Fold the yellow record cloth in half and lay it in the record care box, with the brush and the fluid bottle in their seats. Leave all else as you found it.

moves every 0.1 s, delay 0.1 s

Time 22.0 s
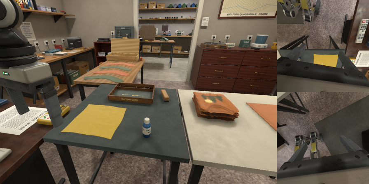C526 R593561255500600501592500461110e612498186 L442547312500600500408500539110e384509272 E523526

hold
B500500502
B501500507
B503500514
B505500520
B506500527
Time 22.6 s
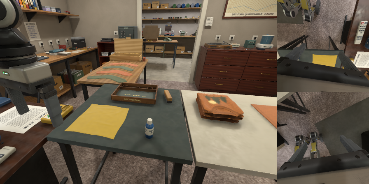C526 R593561255500600501592500461110e612498185 L442547312500600500408500539110e384509273 E523526

B507500534
L499500500 B508500540
R500500501 B509501545
B510501551
B512501557
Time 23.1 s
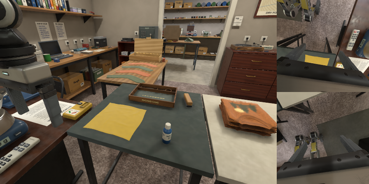C526 R593561256500600501592500461110e611498184 L442547312500600500408500539110e385509274 E523526

L500500499 B513500561
B513500565
R499500500 B514501569
L499500500 B515502573
R500500501 B515501576
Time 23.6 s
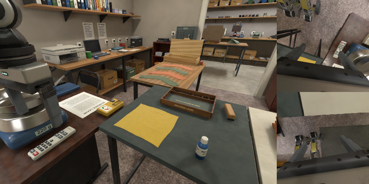C526 R593561256500600501592500461110e611498183 L442547312500600500408500539110e385509275 E523526

B516501579
B516501580
B517501581
B517501582
B517502582
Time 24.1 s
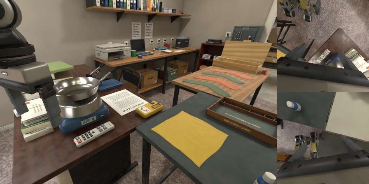C526 R593561256500600500592500461110e611497182 L441547312500600500408500539110e385509275 E523526

B516502582
B516501581
B516501579
B516501577
B515501575
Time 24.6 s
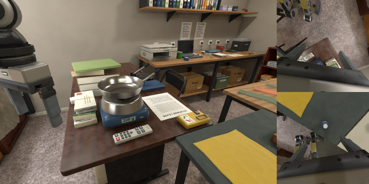C526 R593561256500600500592500461110e611497183 L441547312500600500408500539110e385509275 E523526

B515501572
B514501568
B513501563
B512501559
B511500554
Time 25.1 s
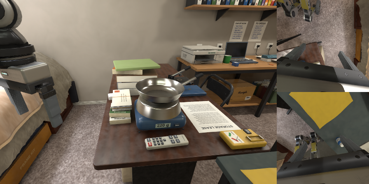C526 R593561256500600500592500461110e611497183 L441547312500600500408500539110e385509274 E523526

B510500549
R500500499 L501500500 B508500543
B507500537
B506500530
B505500524
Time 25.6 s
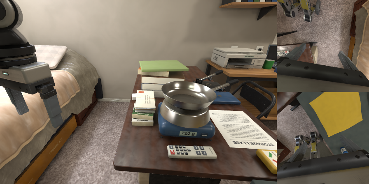C526 R593561256500600500592500461110e611498185 L442547312500600500408500539110e384509273 E523526

B504500518
R500500499 B503500511
L501500500
B501500496
L500500500 B502500489
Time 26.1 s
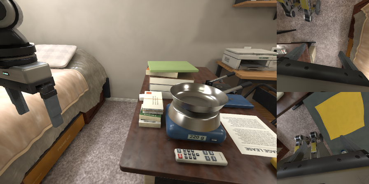C526 R593561255500600500592500461110e612498186 L442547312500600500408500539110e384509272 E523526

B504500481
B506500474
B508500467
R501500500 L501500501 B510500460
B511500453
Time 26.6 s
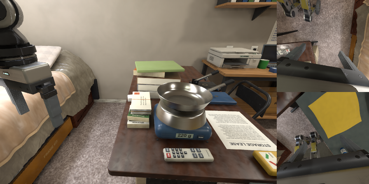C526 R593561255500600501592500461110e612498188 L442548312500600500408500539110e383509270 E523526

B513499447
R500500499 B514499442
B515499437
B516499432
B517499428
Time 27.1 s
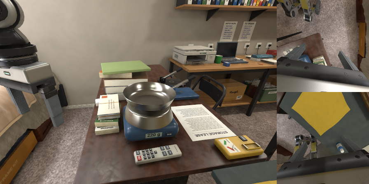C526 R593561255500600501592500461110e613498188 L442548312500600500408500539110e382508269 E523526

L501500500 B518499424
B518499422
B519499420
R500500499 B519498419
B519498419
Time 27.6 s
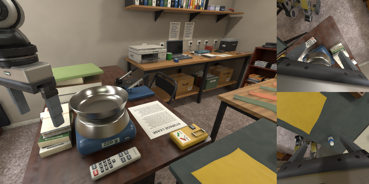C526 R593561255500600501592500461110e613498189 L442548312500600500408500539110e382508268 E523526

B519498420
R500500500 B519499420
B518499422
B518499425
B517499428
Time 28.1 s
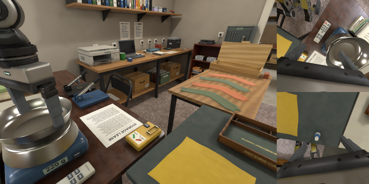C526 R593561255500600501592500461110e613498188 L442548312500600500408500539110e382508268 E523526

B516499432
B515499436
B514499441
B513499447
B511500453
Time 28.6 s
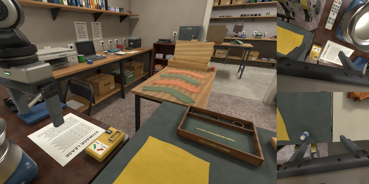C526 R593561255500600501592500461110e612498187 L442548312500600500408500539110e383508270 E523526

B509500459
R499500501 B508500466
B507500474
L499500500 B505500481
B502500489
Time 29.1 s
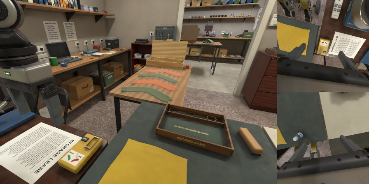C526 R593561255500600501592500461110e612498187 L442547312500600500408500539110e384508271 E523526

L499500499
hold
hold
hold
E497503
E481522
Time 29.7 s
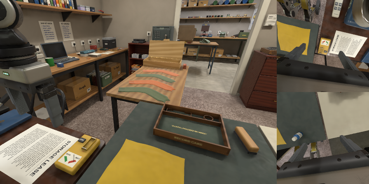C526 R593561255500600501592500461110e612498186 L442548312500600500408500539110e384509272 E523526

E455551
E430578
E421588
E432576
hold
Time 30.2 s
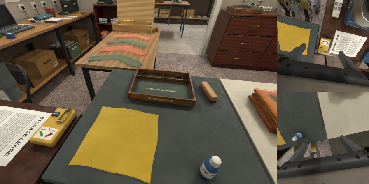C542 R583555280500600501599500485110e618492218 L422541298500600500401500515110e376502245 E508542

hold
hold
hold
hold
hold
hold
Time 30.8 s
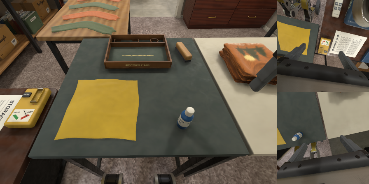C551 R575551294500600501600500499110e619488237 L413538288500600500400500501110e375499229 E500552

hold
L500501500
L499503501500502499500
L497505501500503497500e496510499
L497508502501504496500e495514498
L498511503501506495500e494518499
L498513504501508494500e494521501
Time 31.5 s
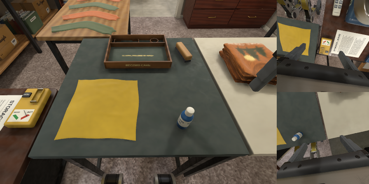C551 R575551294500600501600500499110e619488237 L412541289505600501400505506110e373503229 E500552

L500515506501510494500e493524504
L503517507502513493500e494526507
L506519509502515493500e495528511
L510520511503517494500e496529516
L515521513503520495500
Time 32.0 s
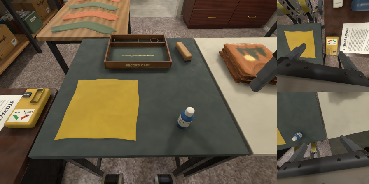C551 R575551294500600501600500499110e619488237 L414550293518598501406517530110e370517232 E500552

L519519514503522495500e500527525
Re499498501 L522518515503524496500e502521528
L525517515504525498500e505517532
L529515517505528500500e507512537
L529513515505528502500e509507536
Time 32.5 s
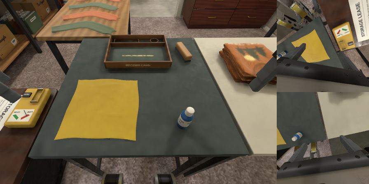C551 R575551294500600501600500499110e619488237 L426560301524597497431519569110e371530247 E500552

L527510513505526503500e509503532
L525508511505525504500e511499531
L522506511505524506500e512494530
L519505509504523507500e511492527
L516503508504520507500e512490524
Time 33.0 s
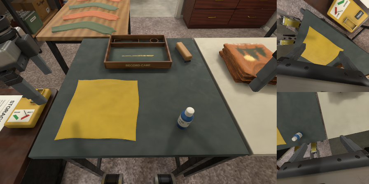C551 R575551294500600501600500499110e619488237 L439565308514599496472508596110e377531266 E500552

L512502507504517506500e511490519
L509502506503514506500e509490516
Re500500499 L507502505502511505500e508491512
L505501504502508504500e505494508
L502500502501505503500e503497505
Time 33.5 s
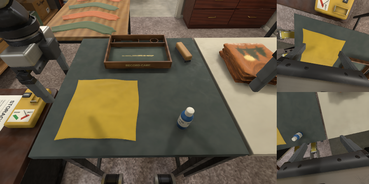C551 R575552293500600501600500499110e618488237 L445566311503600499498501600110e383526276 E500552

hold
hold
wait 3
R501500501500500501500
R502500502501501502500
R503500502502501504500 L501500500
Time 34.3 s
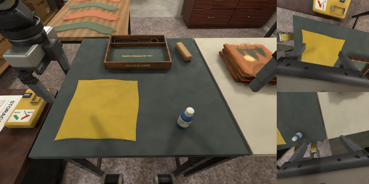C551 R575552294499600501600501500110e619488237 L445567312500600500502500600110e384525277 E500552

R504501503502501506500
R505502504502502507500
R505502505502502508500
R504503506502501509500
R502506507503500510500
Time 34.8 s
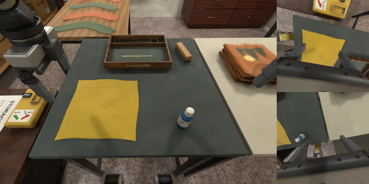C551 R577552296487599505599513497110e624498233 L445567312500600500502500600110e384525278 E500552

R500507509503499511500
R496508510503497512500e508536503
R492509512503496513500e507541507
R487510513503494514500e505541513
R482511515503492513500e502543518
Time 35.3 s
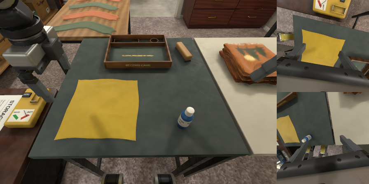C551 R576556301465593509594535502110e629517234 L445566312500600500502500600110e384525278 E500552

R475510516503490512500e498542526
R469509517503487512500e493539532
R462506518504485511500e489534537
R456505516505483509500e485529540
R452502514505481507500e480522545
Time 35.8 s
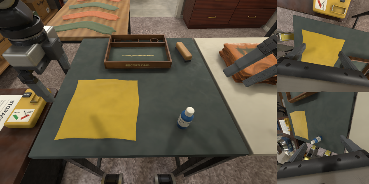C551 R560561310442582503580555524110e626540250 L445566312500600500502500600110e384525278 E500552

R449499512505479505500e476515548
R447498509506478502500e472506550
R446496505507478500500e469501548
R446495502508477498500e465494547
R449496499509477495500e463486544
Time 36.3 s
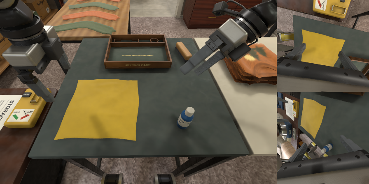C551 R532561316439578487559556559110e612546277 L445566312500600500502500600110e384525278 E500552

R452496495510478493500e463479539
R457497493510479491500e462476534
R462499493510480490500e461475529
R467500493510482489500e461473524
R472501493511483489500e464469519
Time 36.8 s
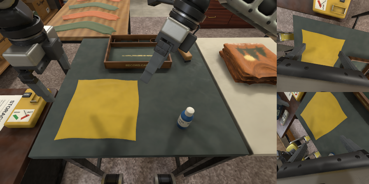C551 R506559313459589479534536587110e590535298 L445566312500600500502500600110e384525278 E500552

R477502495511485489500e466470514 Le500497499
R481502496510487489500e467474510
R485502497509489489500e472474506
R489503498508490490500e476476503
R492502499507492491500e478483502
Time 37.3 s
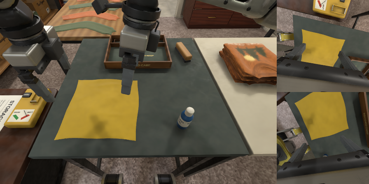C551 R494560311485598490513512598110e572519305 L445566312500600500502500600110e384524277 E500552

R494501500506494493500e482487501
R496502500505495494500e486489500
R497501500504497496500e491490499
hold
hold
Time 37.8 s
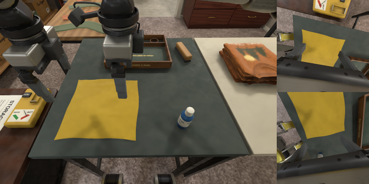C551 R491561311499600500502500600110e563512305 L445566312500600500502500600110e384524277 E500552

R500502501500500500492 L500501500500500500492
R500508502 L499507500
R499514502500499500488 L499513500500500500488
R500519502 L500517501
R500523502500500500487 L501518501501500500487
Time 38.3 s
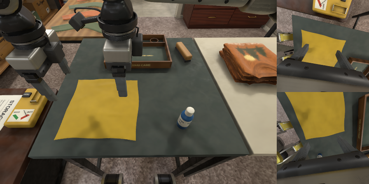C551 R491564311500600500502500600091e562513306 L445569311500600500502500600091e383525277 E500552

R501526502500500500500 L501520501
R501527501500499500487 L500521501500500500487
R502527501 L499522502
R501526501500500500489 L498522502500500500489
R501525502e499511501 L500521502
